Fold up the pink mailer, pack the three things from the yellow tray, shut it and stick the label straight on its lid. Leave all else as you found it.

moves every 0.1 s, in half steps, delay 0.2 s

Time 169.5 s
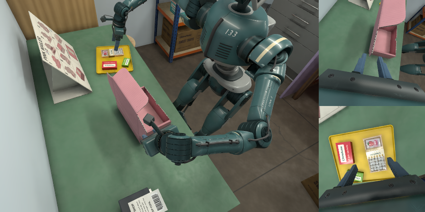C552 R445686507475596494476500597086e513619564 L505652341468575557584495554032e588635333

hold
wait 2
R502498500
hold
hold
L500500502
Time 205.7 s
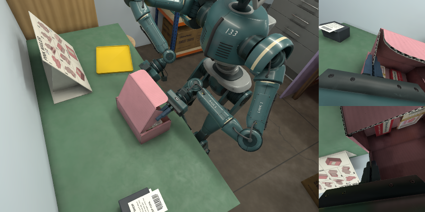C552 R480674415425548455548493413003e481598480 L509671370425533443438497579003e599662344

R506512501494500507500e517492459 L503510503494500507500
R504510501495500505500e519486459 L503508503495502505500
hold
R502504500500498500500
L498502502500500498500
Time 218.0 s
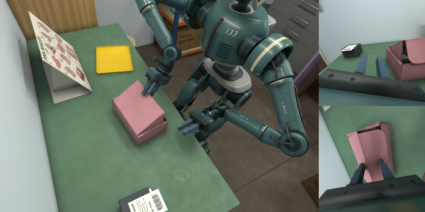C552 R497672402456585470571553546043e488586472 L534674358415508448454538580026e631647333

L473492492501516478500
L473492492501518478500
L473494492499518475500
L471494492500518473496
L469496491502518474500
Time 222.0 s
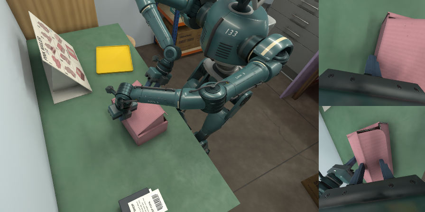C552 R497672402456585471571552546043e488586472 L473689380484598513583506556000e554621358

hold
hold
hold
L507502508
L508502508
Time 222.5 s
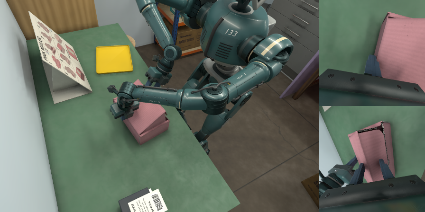C552 R497671402457585471572552546043e488586472 L475689381484598513583506556000e555621357

L510500510
L510500510
hold
hold
hold
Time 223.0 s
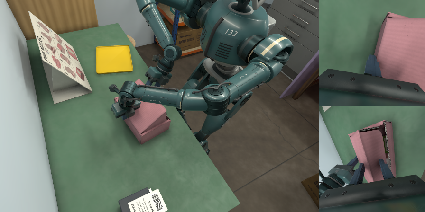C552 R497671402457585471572552546043e488586472 L476689383484598513583506556000e555620355

R498504498497498503500
R500508498494498507500
R502512500494498509500
R502514502494500509500e503504484
R502514502494500509500
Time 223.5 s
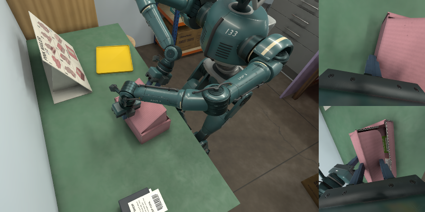C552 R497672402455584469570555546043e488586472 L476689383484598513583506556000e555620355

R502516500494500509500
R502514500494500507500
R500510500495500505500
hold
R500504500500500502500
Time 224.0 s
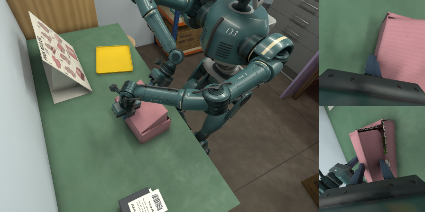C552 R498675403449578465565562543043e488588468 L476689383485598513583506556000e555620356

hold
hold
R500508498498500502500
R502512498497500503507
R505514503505500495500
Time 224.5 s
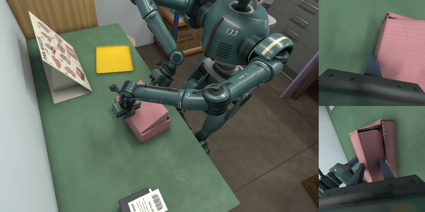C552 R499675403448577464564564542044e488589467 L476689383485598513583506556000e555620356

R507510506512500484509
R509510506515500477500 L500502502
R511510506518500475505 L497502497
R512512509520500474500e497496514 L495500495
R512512509519500471500 L495492495
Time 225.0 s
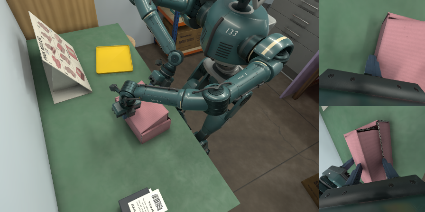C552 R500678404455584469570555546058e487590468 L476689383485598513583505556000e555620356

R511512506518500473500 L497464497e498476500
R509514504515498477500 L501440496
R507518504514500481500 L506442489495500505500
R505520503512500484500 L510460482492500510514
R503518503509500488500 L521470468488498518507
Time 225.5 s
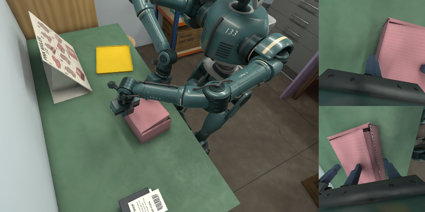C552 R503682406476596484579529553062e486590471 L475682382485598513583505556000e555616355

R502516500506500491500 L537476453483498521506
R502514500 L554480438483500523500e578466435
R500512500502500498500 L562482430482500525503
L565486428480500526500
L560490429480500526500
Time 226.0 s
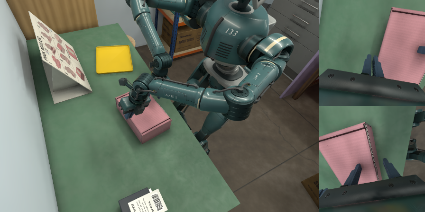C552 R504686406486599491582517555062e485595471 L483674371468595500580526554006e569608342

L555496434480500526500
L550500439480498526504
L547504445480498526500e579512476
L546508447478500526503
L544506448478500528500
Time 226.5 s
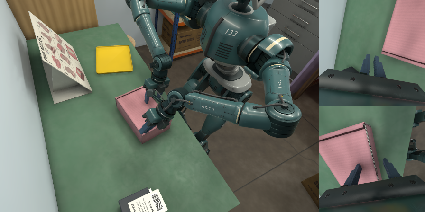C552 R504687406486599491582516555062e485595471 L499672352445582483568556547013e595607329

L544508448479500528500
L542510448479498528500
L541510445478498528505
L539510445478500528500
L537512443479500528500
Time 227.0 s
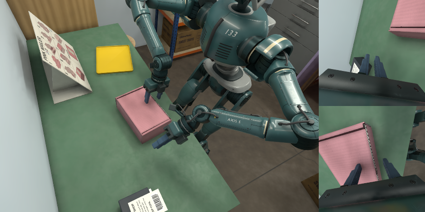C552 R504687406486599491582516555062e485596471 L512675336425557467548581533020e621618325

L534514438479500528500e551526511
L528514437480498526500
L525518434480498524500
L519522432480500524503
L513522431481500522500
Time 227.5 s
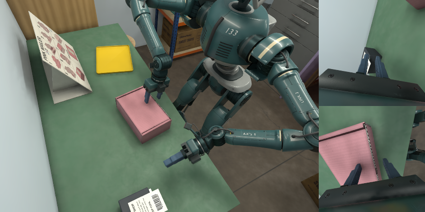C552 R504687406486599491582516555062e485595470 L521679319414530458525595516021e633625328

L511522433483500523500
L510522437485500521500
L508520444486500517500e474524498
L503512466492500510500
hold
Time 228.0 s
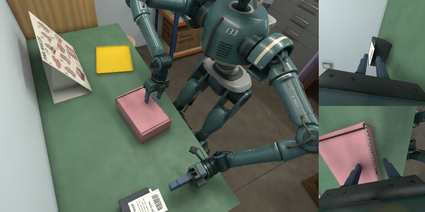C552 R504687406486599491582516555062e485595470 L524685302411507455506600502024e632632329

hold
hold
R500504500
hold
R500506500
R500508500
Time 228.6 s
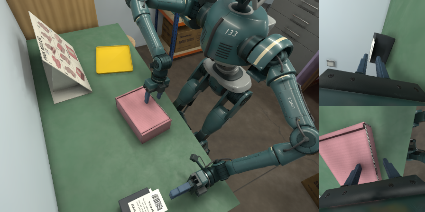C552 R504687406486599491582516555062e485596471 L525686298411501455502600498024e629634328

hold
hold
hold
R500482500 L484500490500500502503
R500460500500498498503e504472511 L469500483500500502496
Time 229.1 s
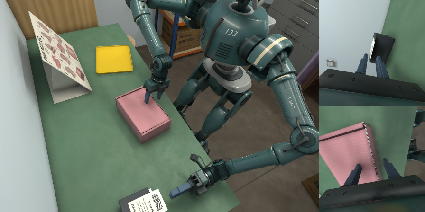C552 R504687406486599491582517555062e485596470 L525686298411501455502600498024e629634328

R498456500500490500503 L463500482500500500500
R495466503500480502492 L467500485500500498494
R489472506500474502500 L474500486
R482474506500470502489 L480500489500500500496
R478478507499470504500 L489500495
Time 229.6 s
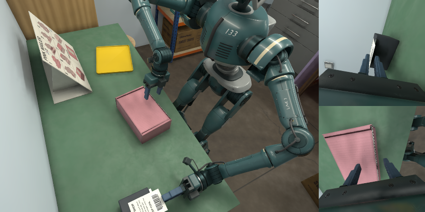C552 R503678406486598489576517563061e485591474 L517686294411501455502600498015e623636328

R475480511499470504496 L495500497500498500490
R470484514497468503500
R470488516497466503500 L500500500500500500500
R470494514499466504500
R471496510499466504496
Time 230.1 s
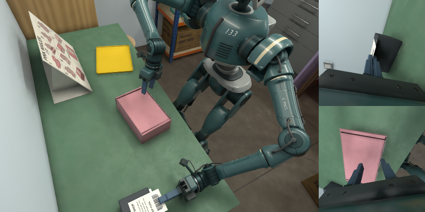C552 R496673409487598484553521582050e483589483 L514686293411500455501600498000e621636328

R469498510499466504500
R471500510499466504500
R471502510499466504500e496506526
R471500510499466504497
R470498508499466504507
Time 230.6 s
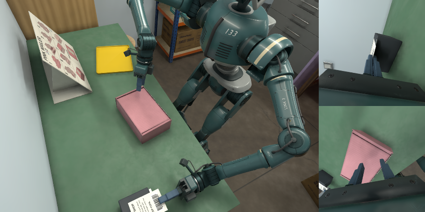C552 R489672411490597479523523595046e481592493 L514686293411500455501600498000e621636328

R470500508499464504500
R469500510499466504500
R469500510499468504497
R472502508499468504500
R472502508500468502496
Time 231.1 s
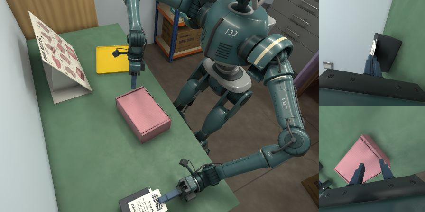C552 R481672413494597475491524597043e480595500 L514686293411500455501600498000e621636328

R472500508499468504500
R472500508499470504500
R472500506499472504500
R474500507500474502497
R474500507500474502500e499504506
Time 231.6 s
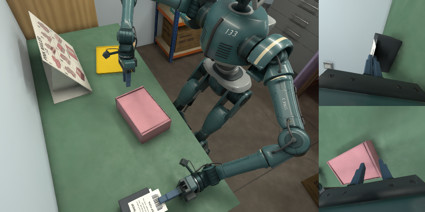C552 R474672415498596473462524589039e479599505 L514686293411500455501600498000e621636328

R478500506500478502500
R487500503500488502500
R496500501500496502500
hold
R500500500500500500500
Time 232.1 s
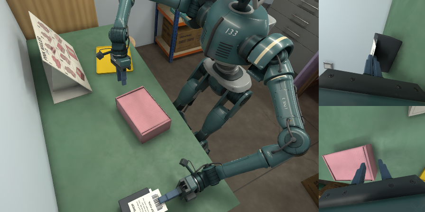C552 R469672416502596473446524581036e478600506 L514686293411500455501600498000e621636328

hold
hold
L502498500
L502496500
L503490503
L505486503
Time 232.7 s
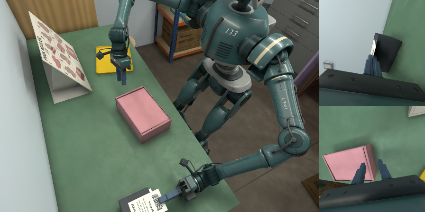C552 R469672416502596473446524581036e478600506 L514686293411500455501600498000e621636328

L509482504
L509478504
L511478506
L513478507
L509486506
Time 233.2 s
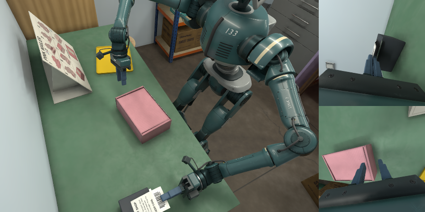C552 R469672416501596473446524581036e478600506 L517681294411501455502600498000e625633328

hold
hold
hold
L505476505
L512454513
L515452518
